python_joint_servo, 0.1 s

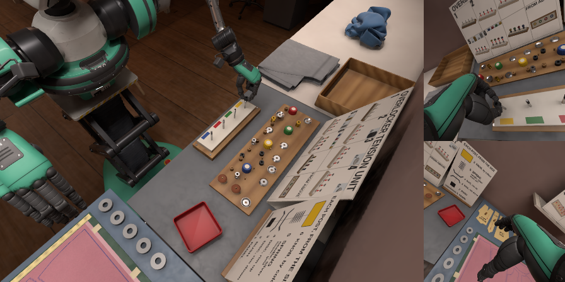R joints 88 75 -47 123 -101 93 -137, 452 -281 1122, 0 0 -100, 100 0 0, 96, tips 15 -12 123, 21 106 124, 4 106 125, -13 107 122, -28 104 102. L joints 15 88 -17 129 49 -62 72, 460 330 894, 4 -10 -99, -94 -34 0, 4, tips 15 -33 124, 16 -58 125, 7 -45 63, -10 -43 56, -22 -42 50. Torso joints 230. Base. Camera 793 -237 1525, -39 43 -81, 76 65 -3
right.servo_j([1.542, 1.315, -0.824, 2.145, -1.756, 1.627, -2.390])
right.gripper.move(0.096)
right.move_thumb(0.015, -0.012, 0.123)
right.move_index(0.021, 0.106, 0.124)
right.move_middle(0.004, 0.106, 0.125)
right.move_ring(-0.013, 0.107, 0.122)
right.move_little(-0.028, 0.104, 0.102)
left.servo_j([0.255, 1.541, -0.302, 2.248, 0.857, -1.074, 1.259])
left.gripper.move(0.004)
left.move_thumb(0.015, -0.033, 0.124)
left.move_index(0.016, -0.058, 0.125)
left.move_middle(0.007, -0.045, 0.063)
left.move_ring(-0.010, -0.043, 0.056)
left.move_little(-0.022, -0.042, 0.050)
torso.move(0.230)
base.move(0.000, 0.000, 0.000)

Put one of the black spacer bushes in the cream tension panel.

left.servo_j([0.248, 1.530, -0.308, 2.243, 0.839, -1.070, 1.261])
left.gripper.move(0.000)
left.move_thumb(0.016, -0.043, 0.121)
left.move_index(0.017, -0.050, 0.123)
left.move_middle(0.006, -0.045, 0.063)
left.move_little(-0.021, -0.041, 0.051)
